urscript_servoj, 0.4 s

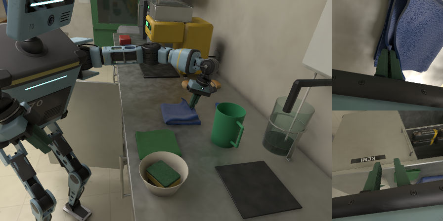R joints 129 63 -75 132 -81 78 -159, 423 -184 131, 29 37 -89, -78 62 0, 26. L joints 128 47 -99 49 -71 102 -42, 587 449 35, -19 -21 -96, -69 -66 28, 3. Torso joints 366. Camera 944 -434 568, -42 74 -52, 85 53 8
servoj([2.2497, 1.0920, -1.3115, 2.3056, -1.4099, 1.3563, -2.7803]) # right
rq_move(194) # right
servoj([2.2294, 0.8184, -1.7226, 0.8638, -1.2445, 1.7734, -0.7385]) # left
rq_move(248) # left
set_torso([0.366])

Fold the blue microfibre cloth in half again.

servoj([2.2516, 0.7813, -1.7286, 0.7828, -1.2804, 1.7782, -0.7843]) # left
rq_move(208) # left
